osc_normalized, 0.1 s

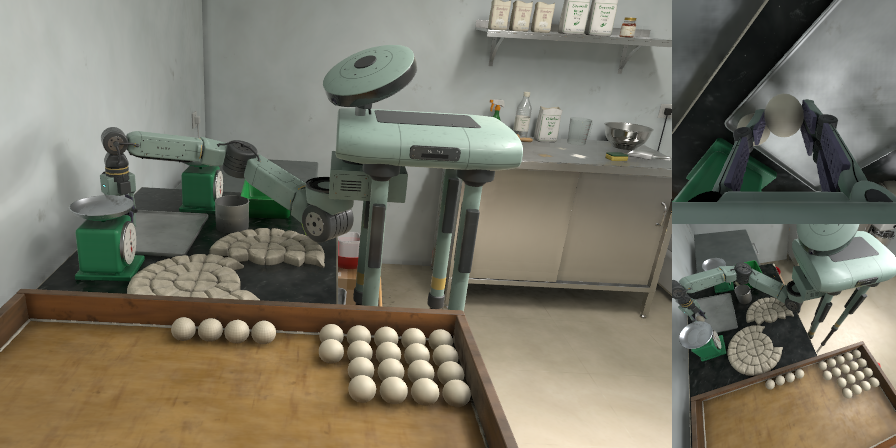R 840 -75 63, 0 0 -100, -70 -71 0, 44. Base. Camera 216 1521 717, -1 -93 -36, -100 -1 6

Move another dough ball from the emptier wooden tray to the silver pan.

[0.003, 0.008, -0.049, 0.000, 0.004, -0.003, 0.27, 0.000, 0.000, 0.000]
